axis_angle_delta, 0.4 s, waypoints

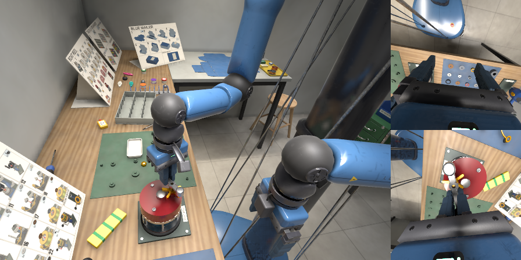R 361 11 170, 0 0 -100, 89 46 0, 13. L 159 202 192, 0 0 -100, 0 100 0, 94. Base. Camera 407 399 645, -22 -76 -61, -97 21 9

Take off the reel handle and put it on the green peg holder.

right position: 3.4 -3.9 0.3; rotation: 0.02 -0.01 -1.00 6.7; gripper: 0.0
left position: 0.0 0.0 0.0
